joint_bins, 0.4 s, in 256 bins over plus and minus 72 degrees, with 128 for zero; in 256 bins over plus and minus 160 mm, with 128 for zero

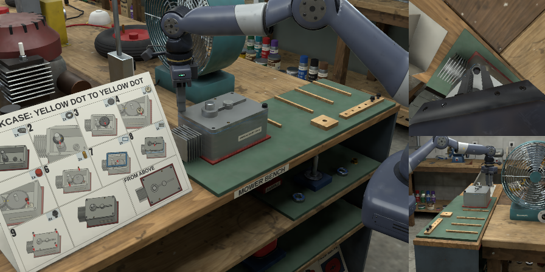R joints -14 61 36 -1 83 -30, 675 157 129, -1 -1 -100, 70 -72 0, 20. Torso joints 528. Base. Camera -48 1046 653, 52 -71 -48, -81 -59 0

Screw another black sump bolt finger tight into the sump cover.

128 128 128 128 128 128 35 128 128 128 128
